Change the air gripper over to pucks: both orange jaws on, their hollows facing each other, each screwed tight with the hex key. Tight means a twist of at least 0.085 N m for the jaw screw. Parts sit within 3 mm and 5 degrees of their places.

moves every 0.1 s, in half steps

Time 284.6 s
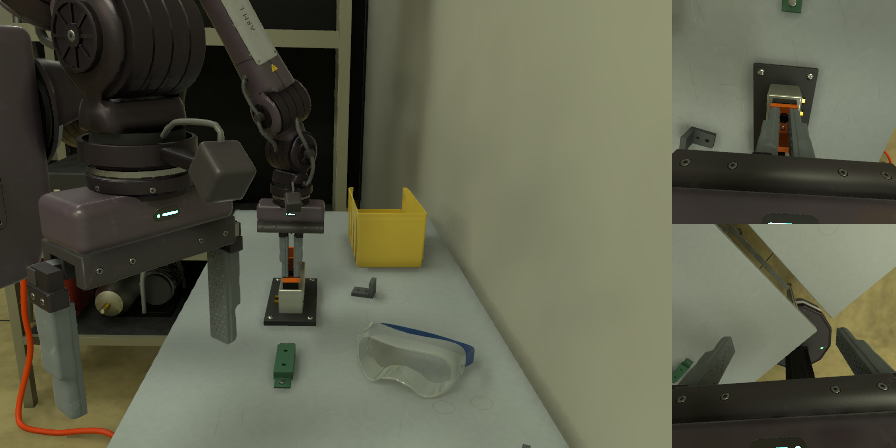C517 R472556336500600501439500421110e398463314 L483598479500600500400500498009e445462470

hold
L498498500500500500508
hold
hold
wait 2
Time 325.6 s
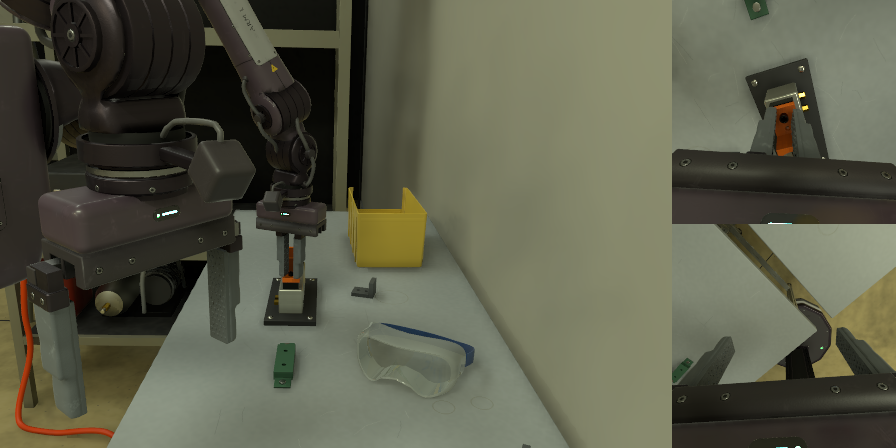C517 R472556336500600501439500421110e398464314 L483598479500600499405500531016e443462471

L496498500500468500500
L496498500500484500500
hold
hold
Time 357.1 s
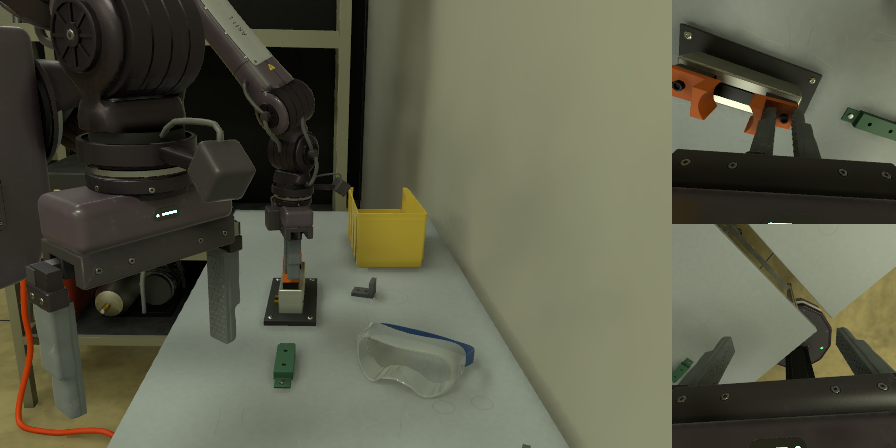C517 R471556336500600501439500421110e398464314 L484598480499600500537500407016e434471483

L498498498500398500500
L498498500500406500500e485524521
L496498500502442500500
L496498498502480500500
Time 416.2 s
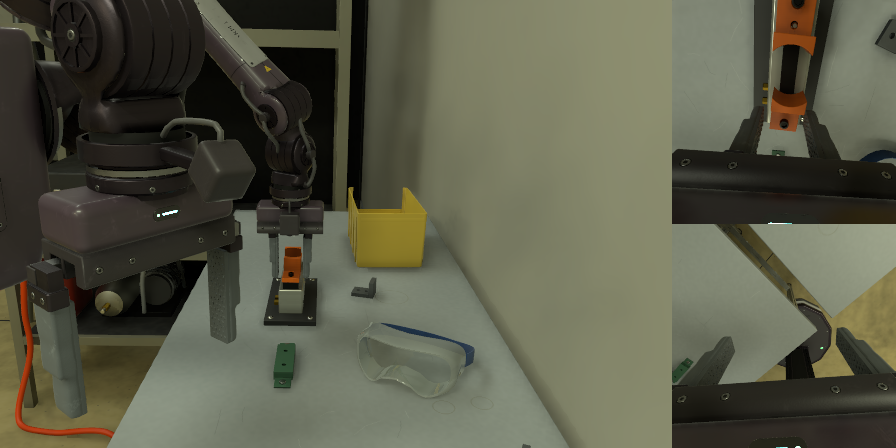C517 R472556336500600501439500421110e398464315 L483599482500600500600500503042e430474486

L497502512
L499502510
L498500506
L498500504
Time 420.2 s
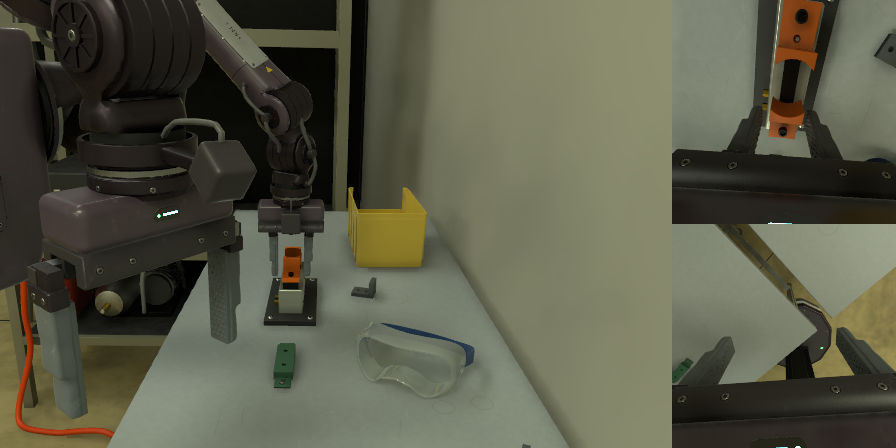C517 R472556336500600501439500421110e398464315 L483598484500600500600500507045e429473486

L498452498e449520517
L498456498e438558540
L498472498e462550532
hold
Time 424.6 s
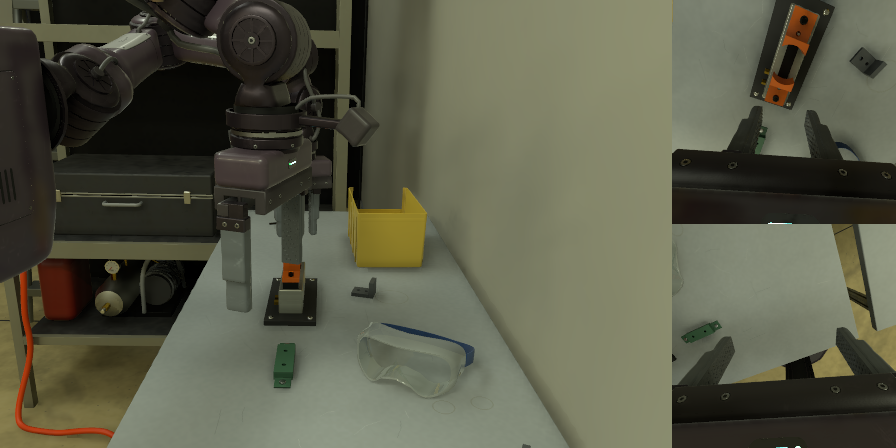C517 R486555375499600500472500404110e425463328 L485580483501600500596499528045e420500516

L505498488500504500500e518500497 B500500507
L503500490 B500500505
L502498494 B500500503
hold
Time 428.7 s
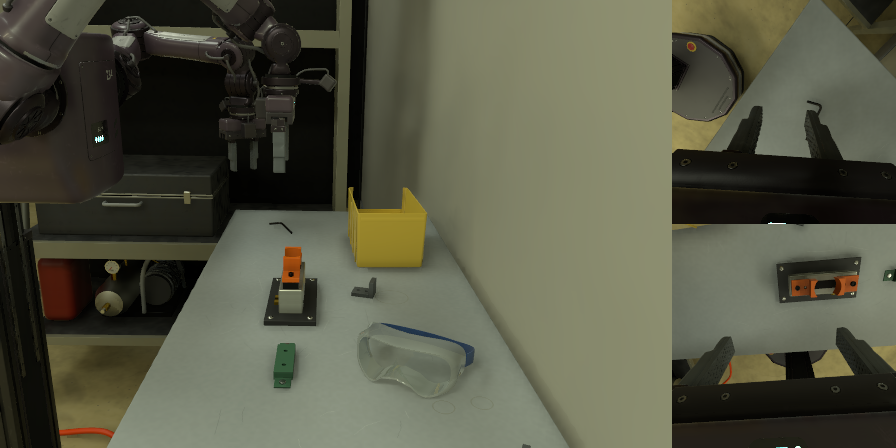C517 R476555514499600500505500400110e433463450 L442581614500600500583500556045e370501626

L535518486500508500500e547516509
L541520483500508500500e553520509
R498498498 L539520483500508500500e550516505
L537520484500508498500e546494499
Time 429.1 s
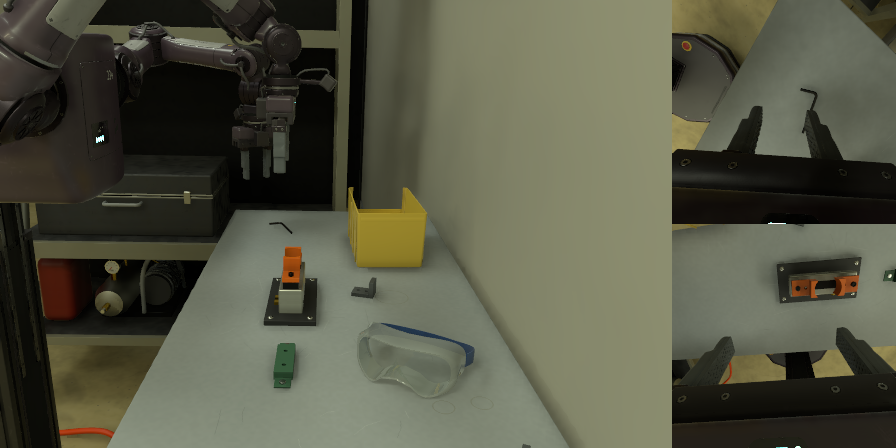C517 R476556514499600500505500400110e433464450 L451585611499600500586501551045e381504628

L535520484500506498500e549466489
L541522483502508500500e561446480
L549528479500510500500
L545536479500510498500
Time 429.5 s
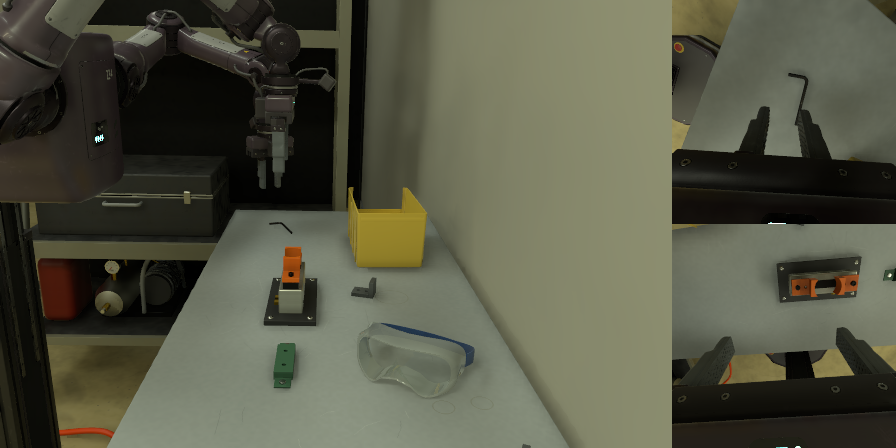C517 R475555514499600500505500400110e433463450 L460591607499600500589501546030e394495624

L537542486500508498500
L529548488500508498500
L521550487500506498500
L515544487500504500500
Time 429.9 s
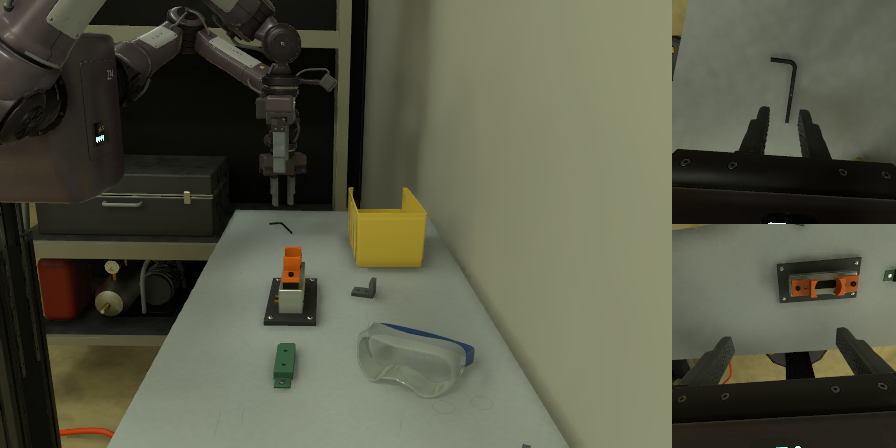C517 R476556514499600500505500400110e433463450 L467601605499600500591500541030e405494620

L513532489500504500500
L507516492
hold
hold
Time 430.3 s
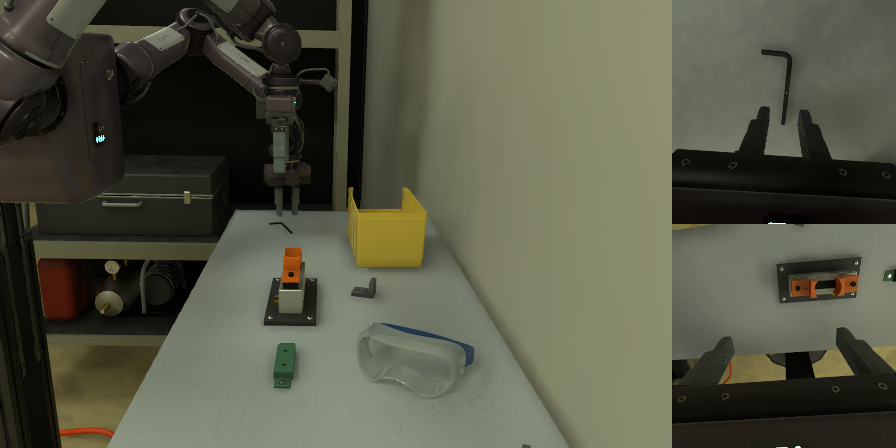C517 R476556514499600500505500400110e433463450 L470607603499600500592500539030e410495619

hold
hold
hold
L498496500
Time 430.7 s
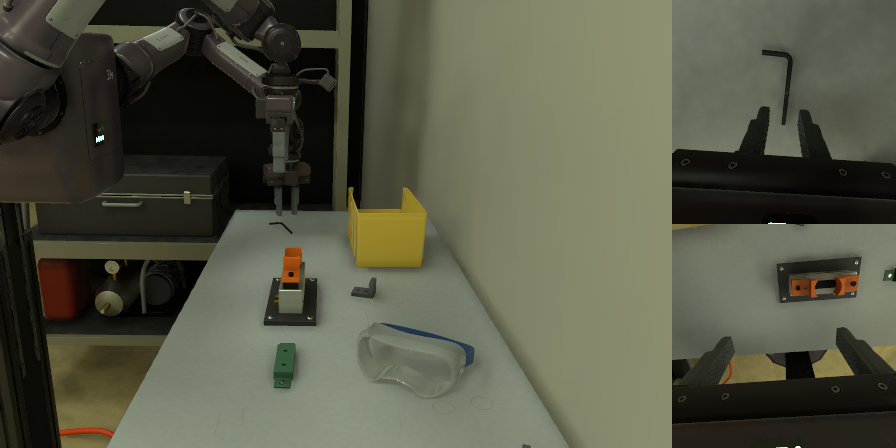C517 R476555514499600500505500400110e433463450 L470607603500600500592500539030e410495619

L496496500
hold
hold
hold
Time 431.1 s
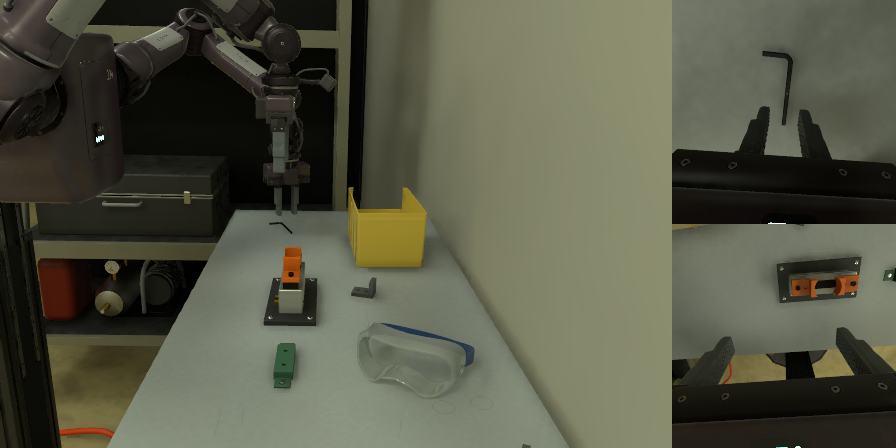C517 R476555514499600500505500400110e433463450 L470606603500600500592500539030e409495619

L502516496500500500490
L504534494
L503538492500502498500
L503532492
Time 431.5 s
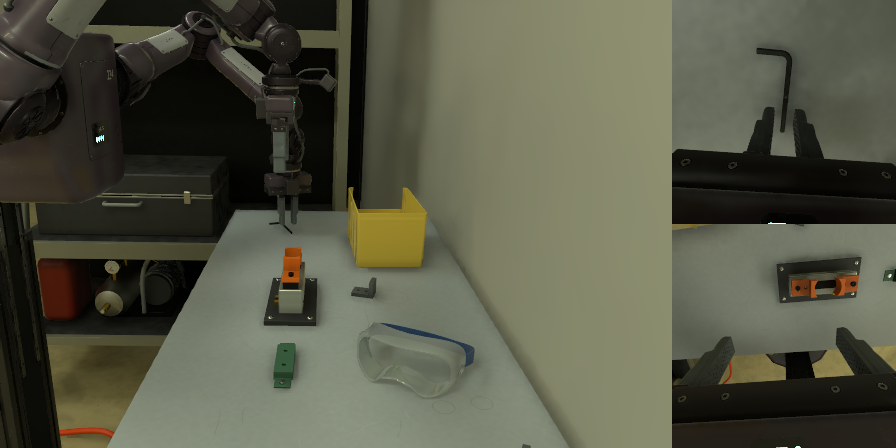C517 R476556514499600500505500400110e433463450 L471614602500600500593500538020e413497618

L500518494
hold
hold
hold
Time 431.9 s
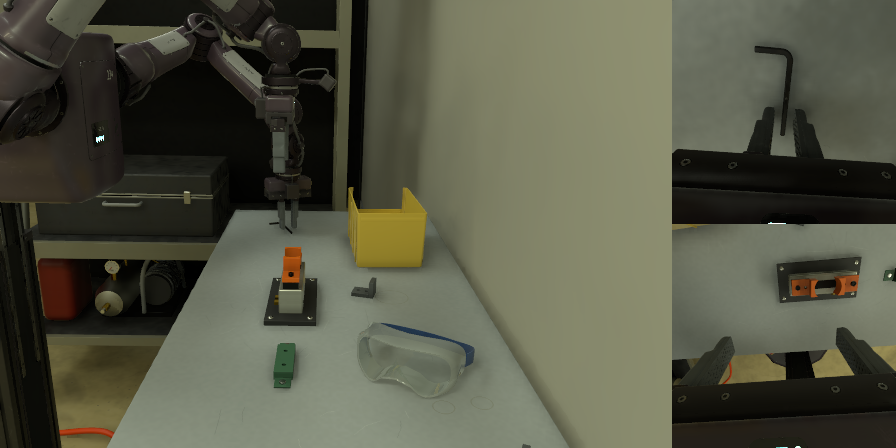C517 R476555514499600500505500400110e433463450 L471615602500600500593500538020e414498618

hold
hold
L498500498
L498502498
L498504498
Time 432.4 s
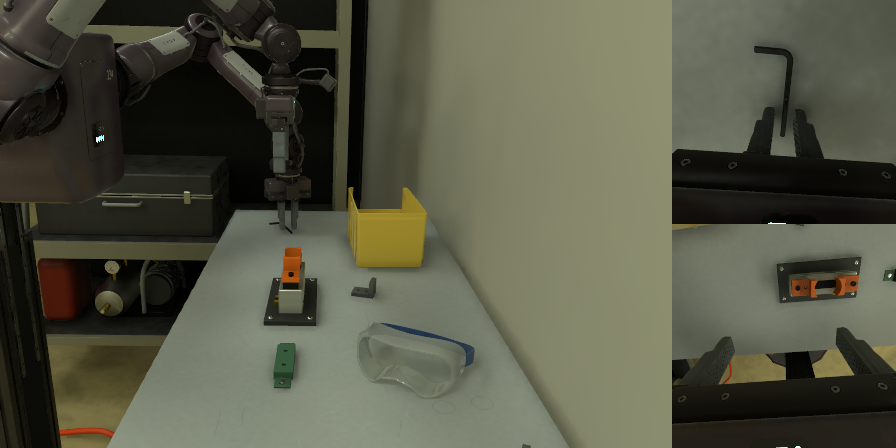C517 R476556514499600500505500400110e433463450 L471616602500600500593500538020e414498618

hold
L498502498
L496502496
hold
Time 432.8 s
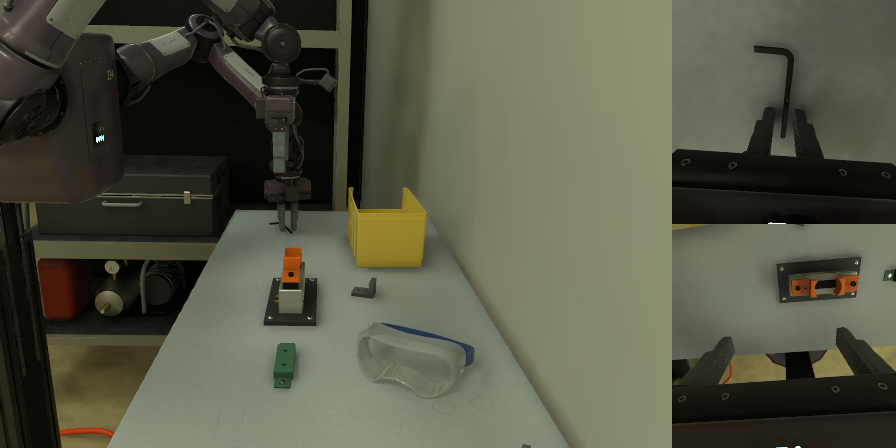C517 R476556514499600500505500400110e433463450 L471617602500600500593500538020e415499618

L498502498
hold
L498498498
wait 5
L498498498500500500494
L500498498
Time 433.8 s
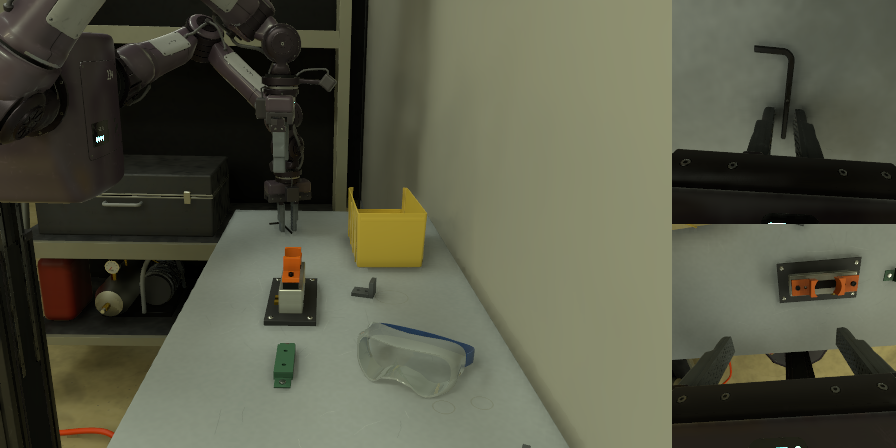C517 R476556514499600500505500400110e433463450 L471617601500600500593500538020e415499618

hold
L500498500500500500504
L500498500
hold
hold
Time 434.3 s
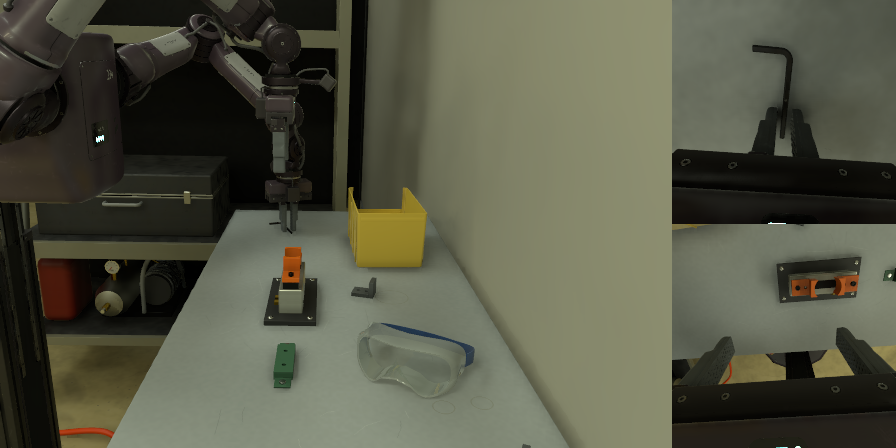C517 R476556514499600500505500400110e433463450 L471617602500600500593500538014e416499617

L498498498
hold
hold
L498498498500500500486
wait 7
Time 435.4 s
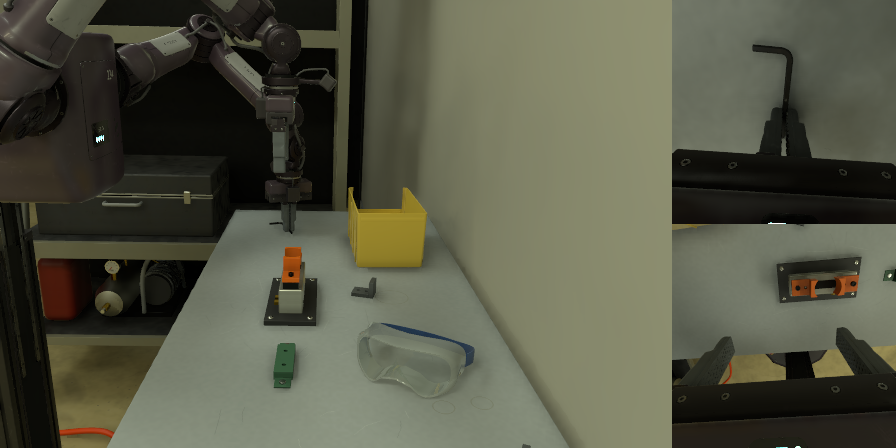C517 R476556514499600500505500400110e433463450 L471617601500600500593500538004e416499617

L498488498
L498478498
L498470498
L498464498
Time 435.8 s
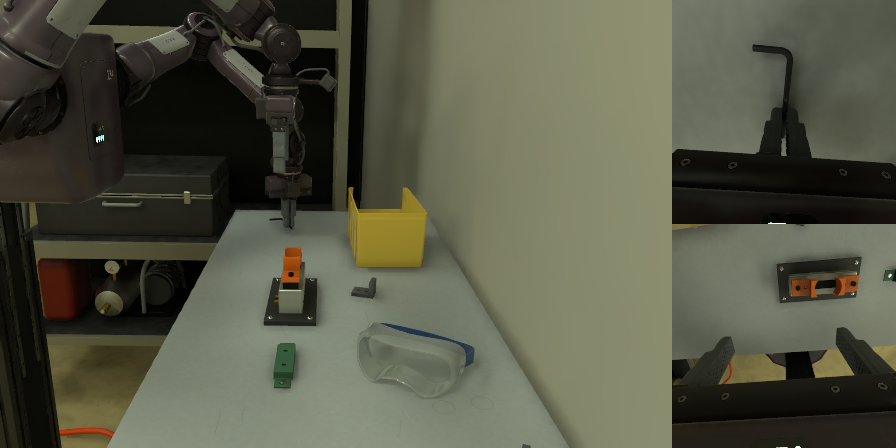C517 R476556514499600500505500400110e433463450 L471613602500600500593500538004e414497618

L498462498
L498464498
L498470498
L498476498
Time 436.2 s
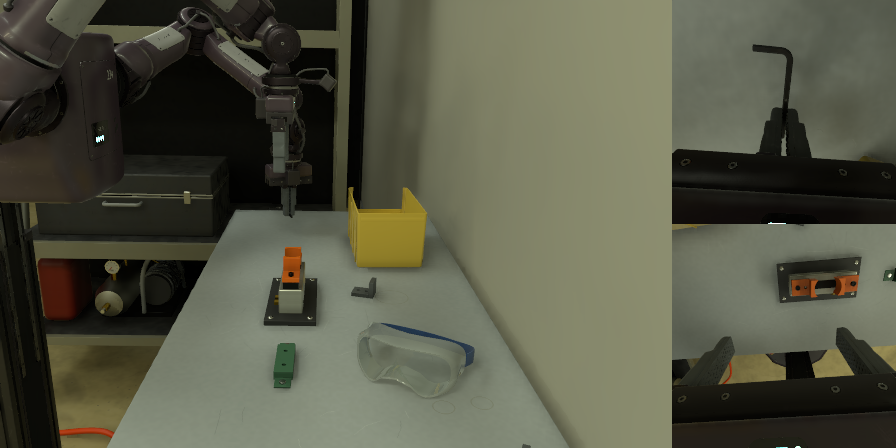C517 R476555514499600500505500400110e433463450 L471606602500600500593500538004e411494618

L498486498
hold
hold
R496494500504500500460 L498490496500508500500
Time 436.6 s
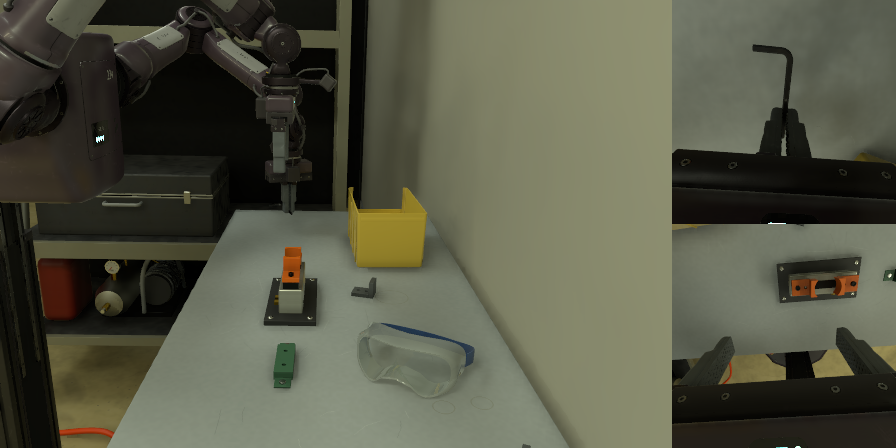C517 R476556514499600500505500400110e433463450 L471604602500600500593500538004e410494618

R496488502506500500460 L498484494500518500500
R494484502510502499460 L497476492502526500500
R492480504512502499460 L497470490502532500500
R494480504512502499460 L497466488500534500500
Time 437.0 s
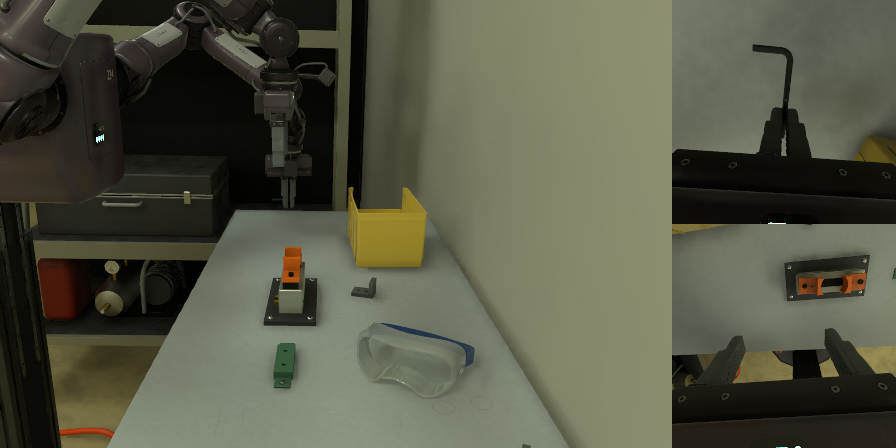C517 R475552515500600507504507400078e433463445 L471600600500600500598500520004e409491617

R496482502512502501460 L499466490500536500500
R496482504512502501464 L499468492500536500500
R497480508512502499500 L499468490500534500500
R495480508512502499500 L497468490500534500500
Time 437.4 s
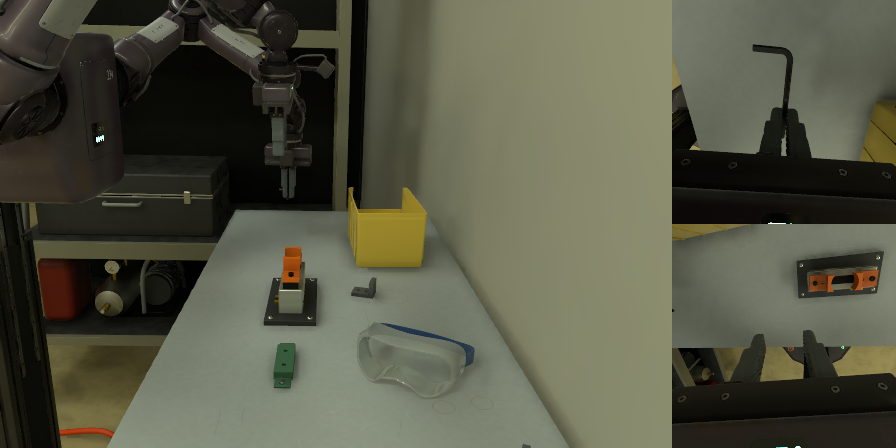C517 R475548517500599516502516401034e433463439 L472593598500600500600500493004e408486616

R494478506512502499500 L497468488500534500500
R494478504514502499500 L499472484502534500500
R496480504514502501500 L499476482502534498500
R498482504512502501500 L501476482502534498500
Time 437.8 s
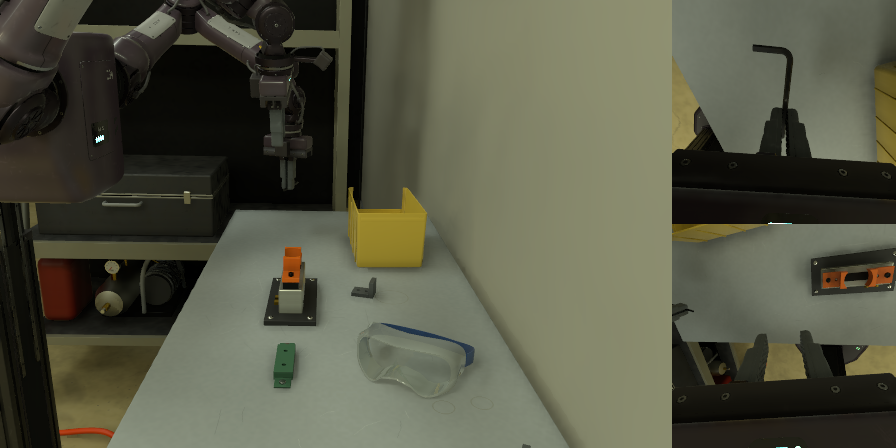C517 R474544519500597526501526403034e434464433 L472587595501600501594500466004e407482614

R496480506512502499500 L499478484502534498500
R496480506512502499500 L499478484502536498500
R496478504512502499500 L497478484502536498500
R496478504514502499500 L499478482502534498500
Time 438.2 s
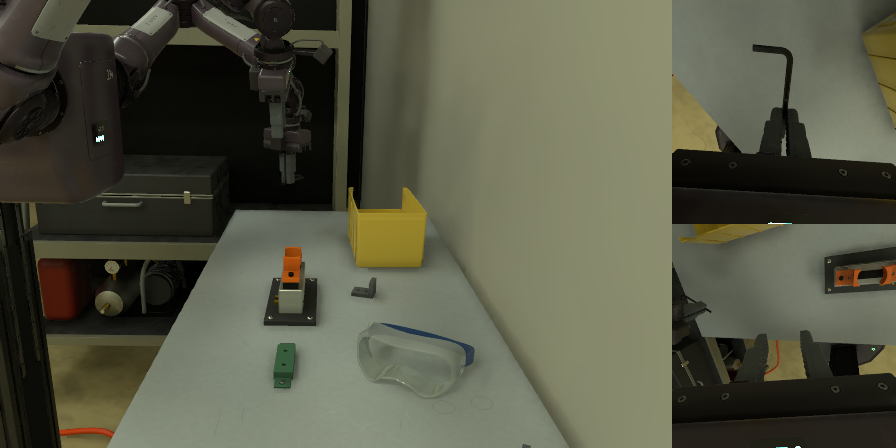C517 R474540520501594534499534406034e434465428 L472583592502600502581499442004e405478612

R498480504514502501500 L499480480502534498500
R498482504512502501500 L501480480502534498500
R496480504512502499500 L503478484502534496500
R494478504512502499500 L501478484502534496500
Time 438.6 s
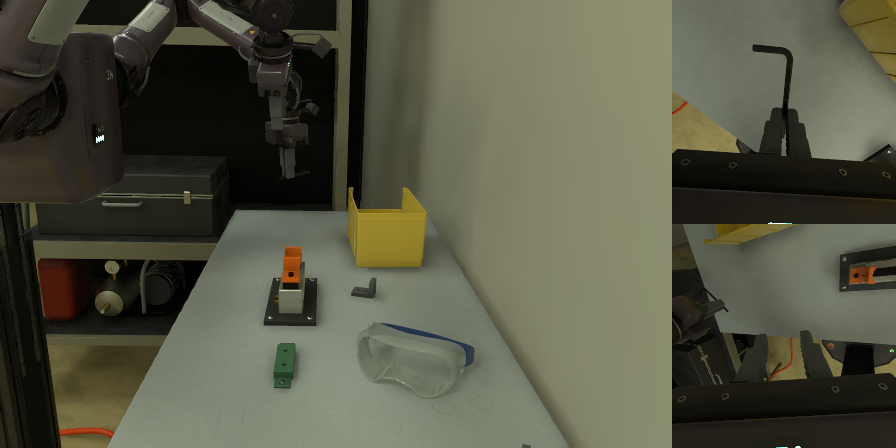C517 R474535522501590543498544410034e434467422 L473578588505600502563499423004e404475609

R494478504512502499500 L499478482504534498500
R496480502510502499500 L499478482504534498500e502498498
R498486500508500499500 L501478482502536498500e501508508
R498494500 L501480484500534498500
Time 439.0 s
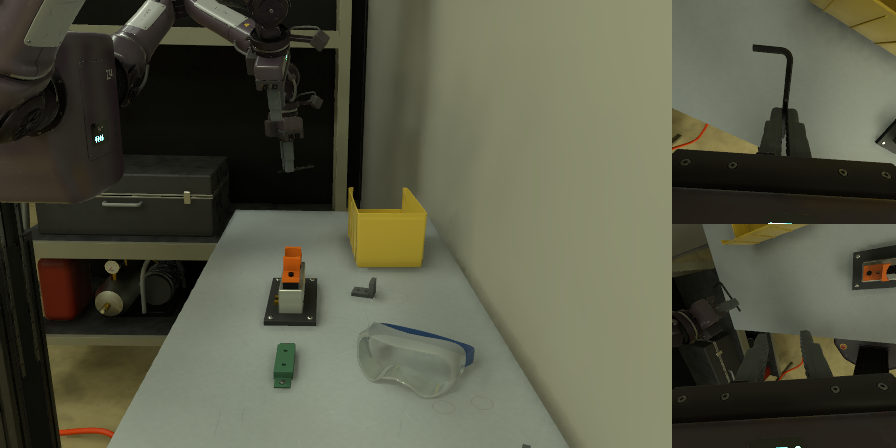C517 R473532522502587550497550413034e434469418 L473574585507600503543499410004e403474609

L501482482500534496500
L503482478499534492500
L502482476499532488500
L502484474497532486500
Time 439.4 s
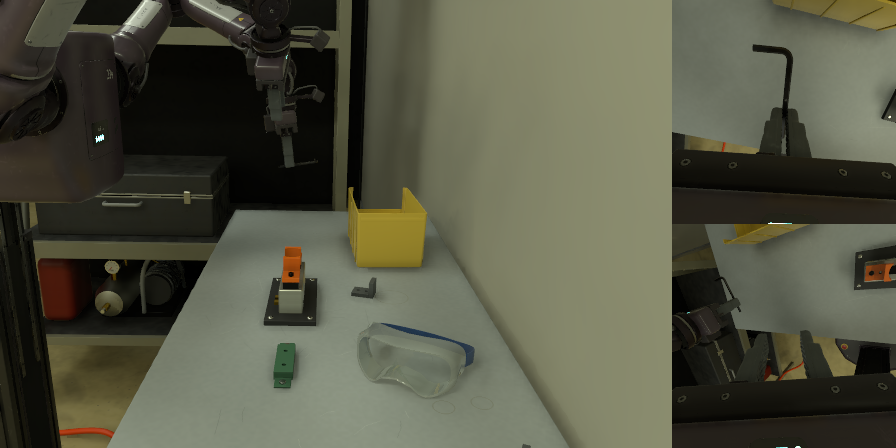C517 R473532523502586550497550414034e434469418 L474570581512599500518498402004e400473610

L502484474495532488500
L502484474495532488500
L502484474497532488500
L500484474497532488500
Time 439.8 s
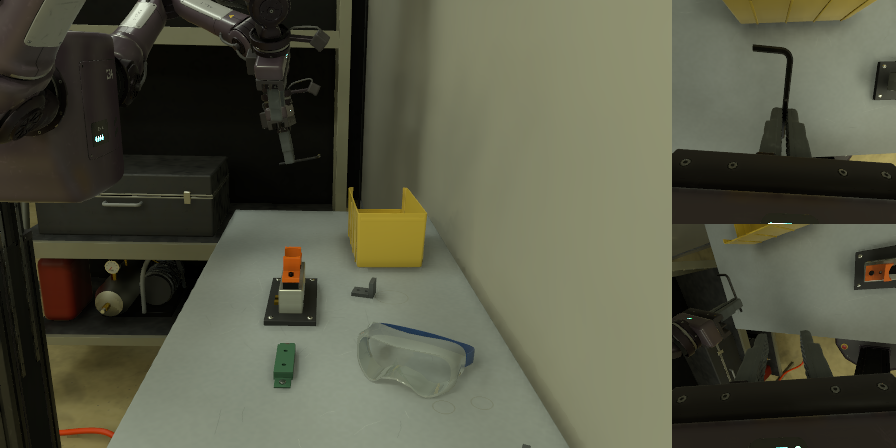C517 R473532523502586550497550414034e434469418 L475567575522597492490494401004e395475612

L500486474497532486500
L502486476497532486500
L502486474495532488500
R498498498 L502486474495532488500
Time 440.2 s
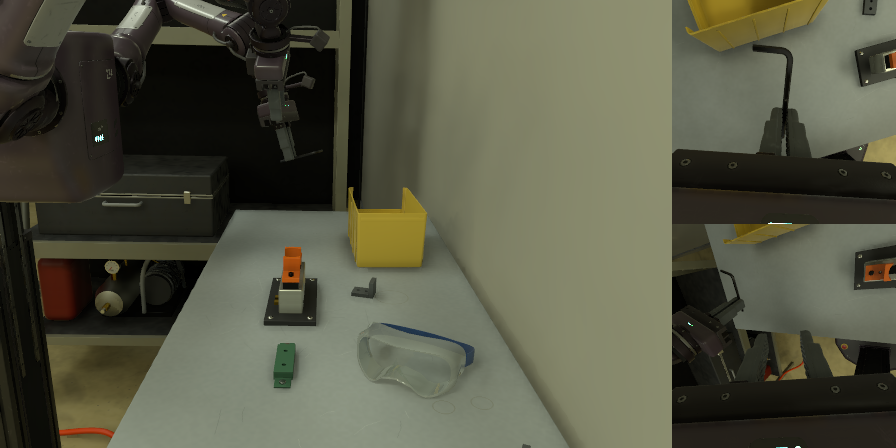C517 R473531523502586550497550414034e434469418 L476564569528595483465494407004e391477615

L500486474497534488500
L500484474497534488500
L502484472497532488500
L502484472497532488500
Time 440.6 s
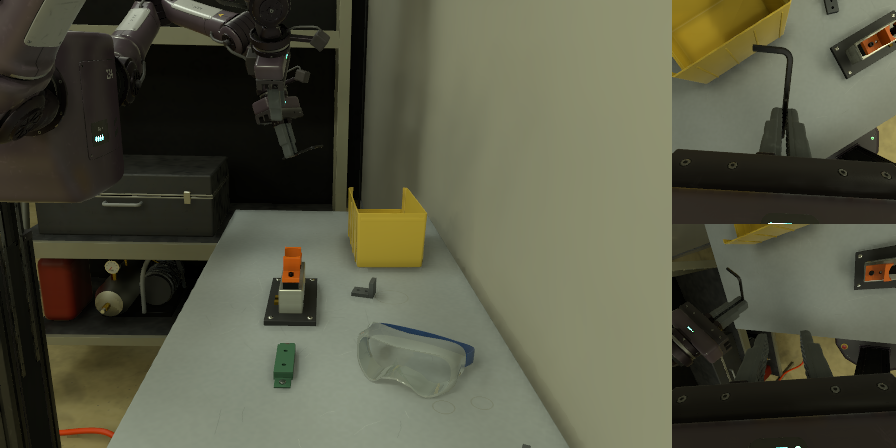C517 R473531523502586550497550414034e434469418 L477561564531591474441496419004e389479617

L500484472495532488500
L498486472491530489500e497522512
L496488470489530489500
L496488466485530491500
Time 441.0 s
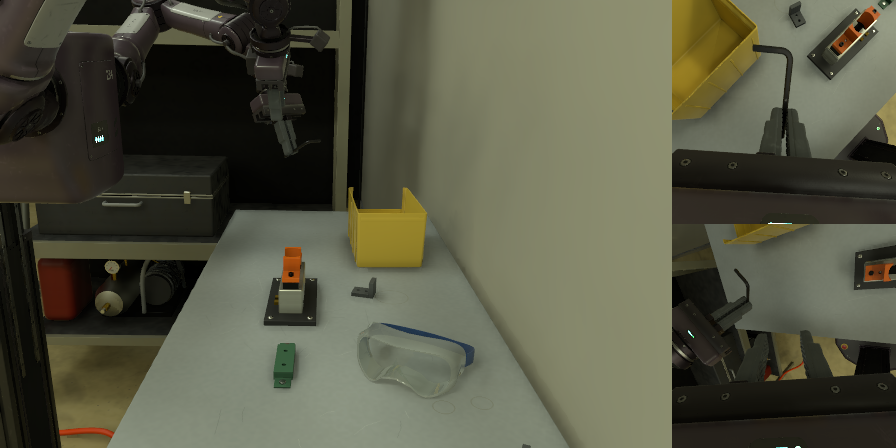C517 R473531523502586550497550414034e434469418 L477558557531587461423498436004e387483619

L496488464482528493500
L496490464480528493500
L494488466479528491500
L494486466479526491500
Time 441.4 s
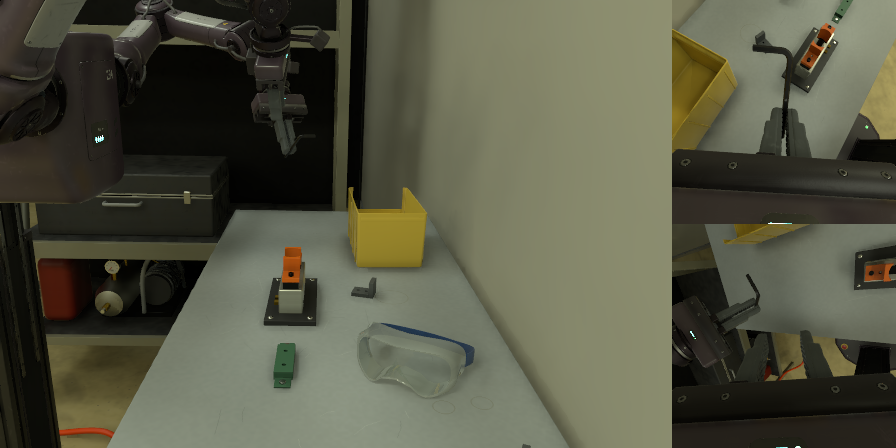C517 R473531523502586550497550414034e434469418 L476556550525578442411495455004e388489622

L492486464480526493500
L492488464482528493500
L494488466481528491500
L494490466480528493500
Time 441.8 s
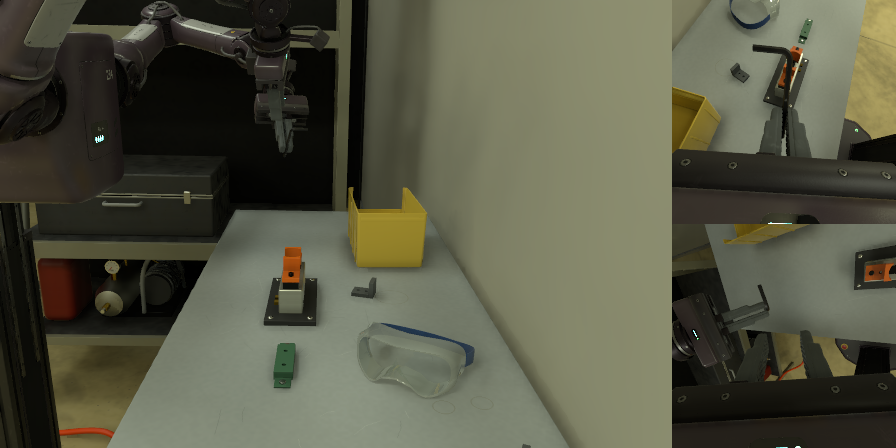C517 R473531523502586550497550414034e434469418 L475553543515567427403495475004e391492623

L496488466480528493500
L494488466479528491500
L492488468480528493500
L492490474484522495500
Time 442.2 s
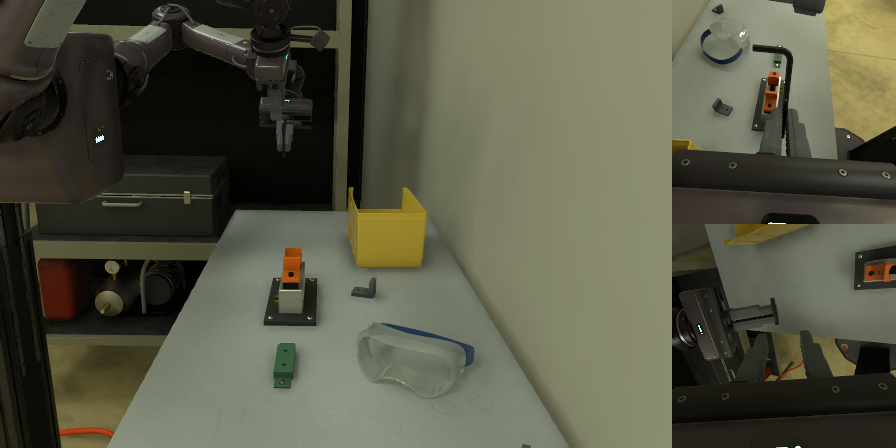C517 R473531523502586550497550414034e434469418 L474551536501554416400498497004e398492622

L495492480488516495500
hold
L496498496
L496498498500500500500
